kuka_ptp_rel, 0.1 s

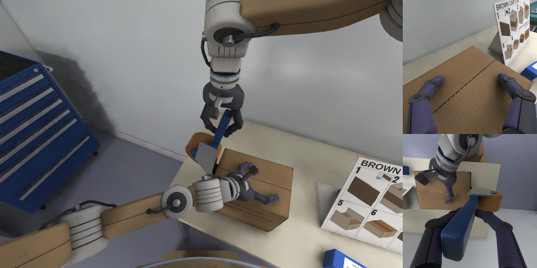R joints 121 -10 -123 73 -63 43 105, 409 -49 373, -4 -2 -100, 37 93 -4, 16, tips 0 -17 147, 0 15 145. L joints 29 -2 -73 83 -8 -35 122, 349 -192 200, 40 -76 -51, -88 -47 0, 106, tips 0 62 146, 0 -60 146. Torso joints 652. Base. Head 0 50. Camera 93 3 737, 64 0 -77, 0 -100 0

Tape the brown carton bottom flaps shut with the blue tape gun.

R: PTP_REL {A1 0.10, A2 0.17, A3 0.07, A4 0.17, A5 -0.08, A6 -0.01, A7 -0.06}
R: GRIP(0.4)
L: GRIP(106.7)
